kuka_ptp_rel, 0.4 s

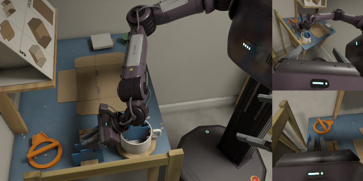R joints 69 29 -87 82 -44 -69 -42, 681 -167 105, 76 -35 -56, -42 -91 0, 16. L joints -16 78 45 137 -62 42 -86, 354 159 363, 15 -83 -53, -91 -33 27, 110. Torso joints 731. Camera 808 314 903, -37 -54 -76, -83 56 1

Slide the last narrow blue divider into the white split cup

R: PTP_REL {A1 0.30, A2 0.30, A3 -0.52, A4 0.36, A5 0.35, A6 0.42, A7 -0.25}
R: GRIP(0.0)
